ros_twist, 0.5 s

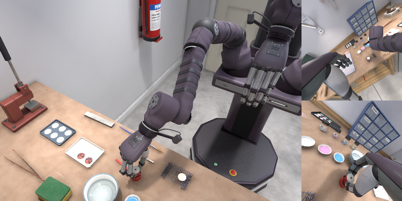R 864 -240 38, 8 -5 -100, 96 -25 9, 8, tips 15 28 139, 24 52 140, 7 51 140, -10 36 58, -23 36 52. L 565 -7 295, 0 0 -100, -100 0 0, 114, tips 15 24 137, 21 -109 141, 4 -109 141, -13 -110 136, -28 -111 118. Camera 1172 20 719, -62 -40 -67, -54 84 0

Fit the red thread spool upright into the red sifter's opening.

right_twist: {linear: {x: 0.000, y: 0.000, z: 0.000}, angular: {x: 0.00, y: 0.00, z: 0.00}}
right_gripper: {position: 0.015}
right_thumb: {thumb_x: -0.004, thumb_y: -0.046, thumb_z: 0.011}
right_index: {index_x: 0.006, index_y: 0.034, index_z: 0.011}
right_middle: {middle_x: 0.001, middle_y: 0.023, middle_z: 0.006}
right_ring: {ring_x: 0.000, ring_y: 0.000, ring_z: 0.000}
right_little: {little_x: 0.000, little_y: 0.000, little_z: 0.000}
left_twist: {linear: {x: 0.000, y: 0.000, z: 0.000}, angular: {x: 0.00, y: 0.00, z: 0.00}}
left_gripper: {position: 0.114}
left_thumb: {thumb_x: 0.000, thumb_y: 0.000, thumb_z: 0.000}
left_index: {index_x: 0.000, index_y: 0.000, index_z: 0.000}
left_middle: {middle_x: 0.000, middle_y: 0.000, middle_z: 0.000}
left_ring: {ring_x: 0.000, ring_y: 0.000, ring_z: 0.000}
left_little: {little_x: 0.000, little_y: 0.000, little_z: 0.000}
